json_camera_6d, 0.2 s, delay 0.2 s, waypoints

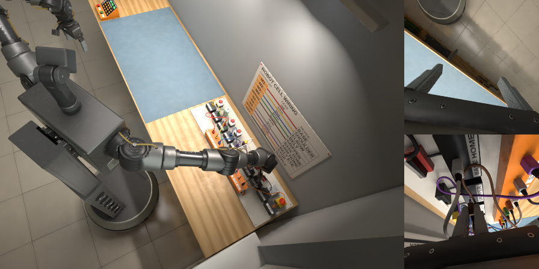R 257 126 1396, -35 -11 93, -88 37 -29, 11. L -654 -476 1250, -11 44 89, -80 -57 18, 110. Base. Camera 1360, 11 -44 -89
{"right": {"position": [0.257, 0.126, 1.396], "rotation": [0.307, 0.923, 0.231, -0.883, 0.367, -0.292], "gripper": 0.011}, "left": {"position": [-0.654, -0.476, 1.250], "rotation": [-0.584, 0.695, -0.419, -0.804, -0.568, 0.179], "gripper": 0.110}, "base": [0.000, 0.000, 0.000]}

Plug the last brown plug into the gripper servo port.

{"right": {"position": [0.255, 0.135, 1.412], "rotation": [0.306, 0.923, 0.231, -0.883, 0.366, -0.293], "gripper": 0.000}, "left": {"position": [-0.654, -0.476, 1.250], "rotation": [-0.584, 0.695, -0.419, -0.804, -0.567, 0.179], "gripper": 0.110}, "base": [0.001, 0.000, 0.000]}
